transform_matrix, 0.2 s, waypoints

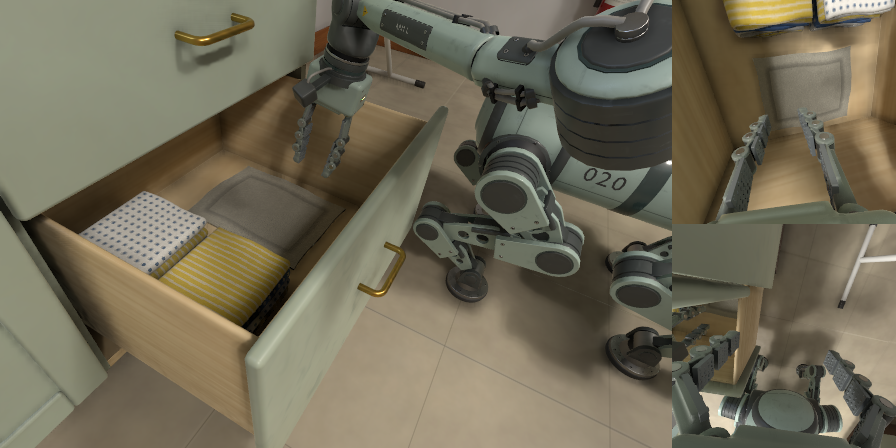R 551 73 345, 0 0 -100, 0 -100 0, 116. L 497 300 171, 19 4 -98, 98 6 19, 43. Camera 236 795 545, 28 -67 -68, -88 -47 10
right matrix: 1.000 0.000 0.001 0.551 0.000 -1.000 0.000 0.073 0.001 0.000 -1.000 0.345; gripper: 0.116
left matrix: -0.066 0.980 0.185 0.497 0.997 0.060 0.042 0.300 0.030 0.187 -0.982 0.171; gripper: 0.043

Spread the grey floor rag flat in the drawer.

right matrix: 1.000 -0.001 0.000 0.551 -0.001 -1.000 0.000 0.073 0.000 0.000 -1.000 0.345
left matrix: -0.020 0.999 0.040 0.502 1.000 0.020 0.010 0.300 0.010 0.041 -0.999 0.154; gripper: 0.046
